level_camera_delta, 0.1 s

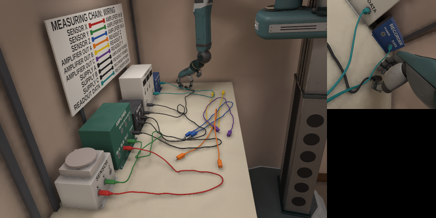R 86 544 1401, 5 96 29, -92 -7 38, 36, tips 15 21 125, 24 72 125, 6 72 126. Base. Camera 567, -4 44 90, 100 9 0

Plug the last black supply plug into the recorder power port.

R500508499500500500499t500500500i500499501m500500500 B500500500
